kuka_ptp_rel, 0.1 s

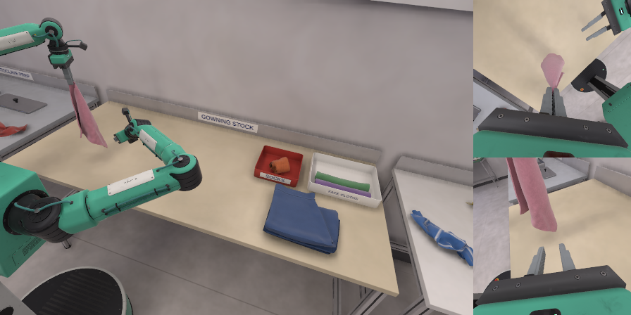R joints 108 52 -104 112 -56 34 -29, 581 -86 200, 22 79 -57, 96 -27 0, 29. L joints 138 19 -113 69 -47 102 -16, 600 117 432, 0 0 -100, -88 -48 0, 3. Torso joints 529. Base. Camera -225 -852 901, 76 18 -62, 28 -96 7

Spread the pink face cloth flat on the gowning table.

R: PTP_REL {A1 0.17, A2 -0.48, A3 -0.26, A4 0.58, A5 -0.74, A6 -1.37, A7 1.32}
L: PTP_REL {A1 0.24, A2 -0.09, A3 -0.47, A4 0.04, A5 0.37, A6 -0.24, A7 3.00}
L: GRIP(2.1)
